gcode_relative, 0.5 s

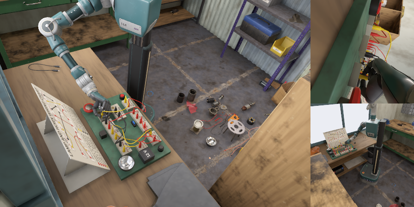R 518 103 831, 81 42 -42, -42 90 9, 0, tips 15 37 104, 19 54 108, 7 45 62, -10 43 56, -22 42 51. Base. Camera 1112 546 1791, -64 -19 -74, -43 89 14

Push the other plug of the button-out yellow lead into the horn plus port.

G91 G1 X0.5 Y-0.1 Z5.3 A0.0 B0.0 C0.0 S6.8
M100 (thumb) -1.7 -20.1 9.8
M100 (index) -4.0 23.7 8.5
M100 (middle) 0.1 -1.3 8.0
M100 (ring) 0.1 -1.5 7.0
M100 (little) 0.3 -2.0 4.1
